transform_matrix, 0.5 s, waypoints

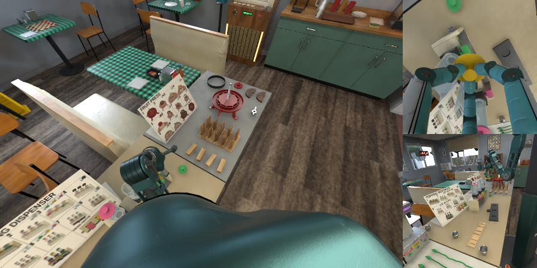R 392 31 302, 6 0 -100, -92 39 -5, 16, tips 0 -16 151, 14 8 152, -14 8 151. Base. Head -25 55. Camera 96 -31 923, 52 -24 -82, -42 -91 0
matrix: -0.393 -0.918 0.055 0.392 -0.919 0.394 -0.001 0.031 -0.021 -0.051 -0.998 0.302; gripper: 0.016; thumb: 0.000 -0.016 0.151; index: 0.014 0.008 0.152; middle: -0.014 0.008 0.151
base: 0.000 0.000 0.000
head: -0.438 0.959

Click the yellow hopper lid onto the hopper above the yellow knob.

matrix: -0.107 -0.994 0.028 0.397 -0.994 0.107 0.012 0.124 -0.015 -0.026 -1.000 0.320; gripper: 0.002; thumb: 0.000 -0.005 0.146; index: 0.000 -0.002 0.144; middle: 0.000 0.000 0.144
